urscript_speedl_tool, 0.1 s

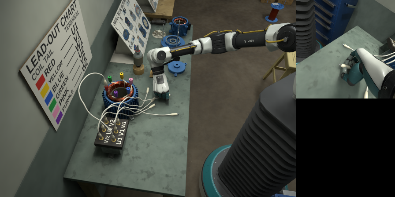R 95 899 761, 21 98 -2, 7 -3 -100, 2, tips 18 34 106, 18 57 108, 6 44 64, -10 42 57, -22 42 52. Base. Camera 911, 0 77 64, 100 0 0

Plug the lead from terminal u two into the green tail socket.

speedl(in_tool([0.009, -0.008, -0.039, 0.00, 0.00, 0.00]), a=5)
rq_move(255)
set_thumb([0.000, 0.000, 0.000])
set_index([0.000, 0.000, 0.000])
set_middle([0.000, 0.000, 0.000])
set_ring([0.000, 0.000, 0.000])
set_little([0.000, 0.000, 0.000])
set_base([0.000, 0.000, 0.00])
